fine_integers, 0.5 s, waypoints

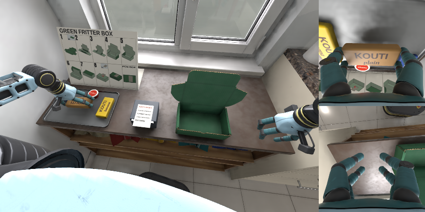R 409 -312 872, 9 1 -100, -10 99 0, 34, tips 18 -25 131, 19 25 131, -19 25 131, -19 -25 131. L 361 523 797, 22 5 -97, -25 97 0, 112, tips 18 67 129, 19 -69 129, -19 -67 130, -19 65 131. Base. Head 17 56. Camera 120 22 1320, 53 16 -83, 29 -96 0
40947,-31247,87201,-1593,30518,20,3376,1848,-2513,13097,1857,2483,13071,-1857,2473,13117,-1857,-2509,13125,36094,52284,79713,-3616,28960,370,11170,1849,6713,12941,1857,-6894,12889,-1857,-6732,12987,-1857,6519,13066,0,0,0,2989,9791

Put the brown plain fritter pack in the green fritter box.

40934,-31273,87194,-1593,30515,23,3388,1848,-2508,13101,1857,2552,13119,-1857,2531,13143,-1857,-2518,13142,37855,39028,84903,-3618,28927,381,10506,1849,5626,13275,1857,-5029,13426,-1857,-4802,13495,-1857,4653,13512,9,41,0,2984,9791
